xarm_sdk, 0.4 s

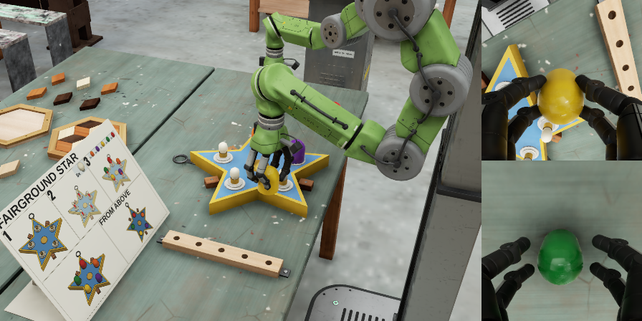R 505 -483 36, 0 0 -100, 0 100 0, 69, tips 18 -43 146, 18 42 146, -18 42 146, -18 -42 146. L 321 174 165, 0 1 -100, 46 89 1, 30, tips 19 22 146, 18 -25 146, -18 -25 146, -18 23 146. Base. Camera 30 1187 941, 28 -77 -57, -94 -34 0
right.set_servo_cartesian([504.7, -483.5, 36.2, 179.9, -0.1, -180.0])
right.set_gripper_position(465)
right.move_thumb(18.1, -42.7, 145.9)
right.move_index(18.4, 42.4, 146.3)
right.move_middle(-18.4, 42.4, 146.3)
right.move_ring(-18.4, -42.4, 146.4)
left.set_servo_cartesian([320.5, 174.0, 164.9, 179.4, -0.1, 152.6])
left.set_gripper_position(205)
left.move_thumb(19.3, 21.7, 146.4)
left.move_index(18.4, -24.7, 146.1)
left.move_middle(-18.4, -24.7, 146.3)
left.move_ring(-18.4, 22.9, 145.8)
base.move(0.0, 0.0, 0.0)

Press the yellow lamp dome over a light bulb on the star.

right.set_servo_cartesian([504.7, -483.4, 36.3, 180.0, -0.1, -180.0])
right.set_gripper_position(464)
right.move_thumb(18.1, -42.9, 145.9)
right.move_index(18.4, 42.8, 146.2)
right.move_middle(-18.4, 42.8, 146.2)
right.move_ring(-18.4, -43.0, 146.4)
left.set_servo_cartesian([320.5, 96.8, 163.7, 180.0, 0.2, 152.5])
left.set_gripper_position(107)
left.move_thumb(18.1, -7.0, 133.5)
left.move_index(18.4, 13.9, 126.4)
left.move_middle(-18.4, 16.0, 126.4)
left.move_ring(-18.4, -13.9, 126.9)
